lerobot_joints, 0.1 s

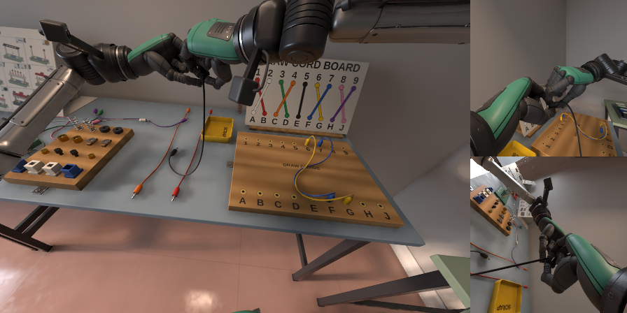R joints -30 132 65 119 61 -29 33, 582 -25 1048, 64 12 -76, 39 80 46, 1, tips 18 33 106, 18 56 109, 7 43 65, -10 41 57, -22 41 52. L joints 82 27 -42 76 133 -62 -25, 581 -18 1051, -36 -80 -47, -46 59 -66, 2, tips 15 -36 124, 16 -61 127, 6 -45 62, -10 -43 56, -22 -42 51. Torso joints 127. Base. Camera 215 -18 1162, 70 -18 -69, -19 -98 6
{"right_j1.pos": -29.8, "right_j2.pos": 131.5, "right_j3.pos": 65.2, "right_j4.pos": 119.2, "right_j5.pos": 61.2, "right_j6.pos": -29.0, "right_j7.pos": 33.0, "right_grip.pos": 1, "right_thumb_x.pos": 18.0, "right_thumb_y.pos": 33.4, "right_thumb_z.pos": 106.5, "right_index_x.pos": 18.4, "right_index_y.pos": 56.1, "right_index_z.pos": 108.9, "right_middle_x.pos": 6.5, "right_middle_y.pos": 43.4, "right_middle_z.pos": 64.7, "right_ring_x.pos": -9.6, "right_ring_y.pos": 40.9, "right_ring_z.pos": 57.2, "right_little_x.pos": -21.5, "right_little_y.pos": 40.7, "right_little_z.pos": 52.3, "left_j1.pos": 82.0, "left_j2.pos": 27.2, "left_j3.pos": -42.1, "left_j4.pos": 76.0, "left_j5.pos": 133.1, "left_j6.pos": -62.0, "left_j7.pos": -24.8, "left_grip.pos": 2, "left_thumb_x.pos": 15.2, "left_thumb_y.pos": -36.0, "left_thumb_z.pos": 124.4, "left_index_x.pos": 16.2, "left_index_y.pos": -60.8, "left_index_z.pos": 126.5, "left_middle_x.pos": 6.4, "left_middle_y.pos": -45.3, "left_middle_z.pos": 62.3, "left_ring_x.pos": -10.5, "left_ring_y.pos": -42.8, "left_ring_z.pos": 55.8, "left_little_x.pos": -22.0, "left_little_y.pos": -42.0, "left_little_z.pos": 50.5, "t1.pos": 126.9, "forward.pos": 0.0, "left.pos": 0.0, "turn_left.pos": 0.0}

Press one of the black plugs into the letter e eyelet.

{"right_j1.pos": -29.9, "right_j2.pos": 131.6, "right_j3.pos": 65.3, "right_j4.pos": 119.2, "right_j5.pos": 61.0, "right_j6.pos": -29.0, "right_j7.pos": 33.2, "right_grip.pos": 0, "right_thumb_x.pos": 18.7, "right_thumb_y.pos": 41.3, "right_thumb_z.pos": 102.0, "right_index_x.pos": 20.7, "right_index_y.pos": 44.7, "right_index_z.pos": 102.1, "right_middle_x.pos": 6.5, "right_middle_y.pos": 44.4, "right_middle_z.pos": 62.9, "right_ring_x.pos": -10.2, "right_ring_y.pos": 41.4, "right_ring_z.pos": 56.6, "right_little_x.pos": -21.3, "right_little_y.pos": 41.2, "right_little_z.pos": 51.8, "left_j1.pos": 82.0, "left_j2.pos": 27.2, "left_j3.pos": -42.1, "left_j4.pos": 76.1, "left_j5.pos": 133.1, "left_j6.pos": -62.0, "left_j7.pos": -24.8, "left_grip.pos": 3, "left_thumb_x.pos": 15.3, "left_thumb_y.pos": -35.9, "left_thumb_z.pos": 124.2, "left_index_x.pos": 16.2, "left_index_y.pos": -62.2, "left_index_z.pos": 125.4, "left_middle_x.pos": 6.4, "left_middle_y.pos": -45.4, "left_middle_z.pos": 63.1, "left_ring_x.pos": -10.7, "left_ring_y.pos": -43.1, "left_ring_z.pos": 55.7, "left_little_x.pos": -21.5, "left_little_y.pos": -41.6, "left_little_z.pos": 51.0, "t1.pos": 126.9, "forward.pos": 0.0, "left.pos": -0.1, "turn_left.pos": 0.0}
